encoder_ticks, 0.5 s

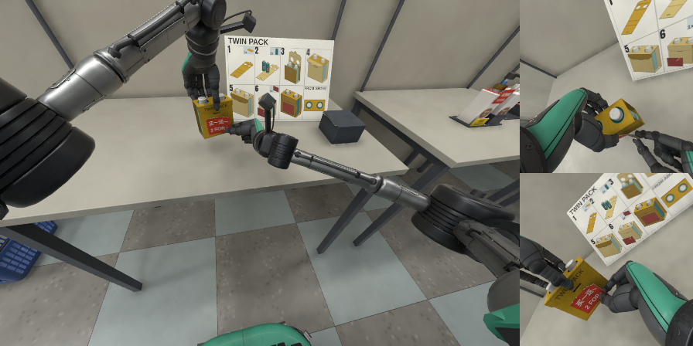R joints 69 43 -66 108 8 -45 147, 660 -31 87, 50 81 -29, 83 -55 -12, 0, tips 15 41 124, 16 54 126, 6 45 63, -10 43 56, -22 42 51. L joints 106 -2 -64 43 46 -94 58, 698 10 154, -13 -5 -99, -93 -35 14, 45, tips 15 -15 125, 22 -74 125, 4 -74 125, -12 -74 122, -28 -72 109. Torso joints 155. Base. Head -12 32. Camera 193 -18 375, 68 -17 -72, -19 -98 5
2834,2534,1296,3274,2138,1536,3723,0,15,41,124,16,54,126,6,45,63,-10,43,56,-22,42,51,3250,2031,1325,2542,2566,974,2705,45,15,-15,125,22,-74,125,4,-74,125,-12,-74,122,-28,-72,109,155,0,0,2048,1917,2413

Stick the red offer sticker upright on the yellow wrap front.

2824,2579,1309,3286,2160,1568,3712,4,15,35,124,15,61,125,6,44,70,-10,41,61,-21,40,55,3251,2031,1326,2543,2566,973,2705,30,14,-35,121,22,-65,123,5,-66,122,-12,-72,121,-27,-71,109,155,0,0,2048,1917,2413
